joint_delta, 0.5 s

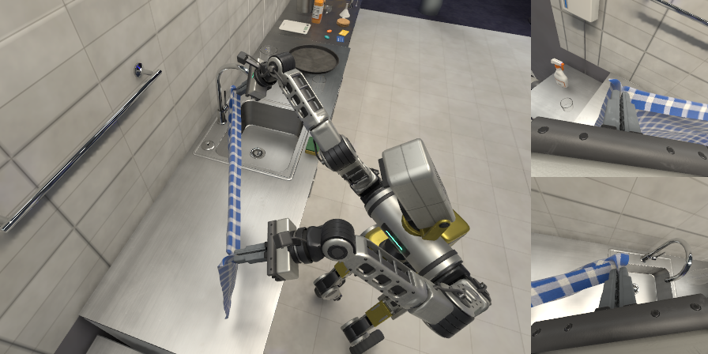R joints 141 -4 79 63 55 76 -52, 366 -587 492, 32 -63 -71, -49 -75 44, 3. L joints 133 2 -95 46 -76 58 25, 603 -61 489, 76 -44 -47, -47 -88 6, 3. Torso joints 403. Camera 699 195 1096, -31 -54 -78, -89 46 3

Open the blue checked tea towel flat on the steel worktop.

R497502494504494490501497 L503504493499492504504497
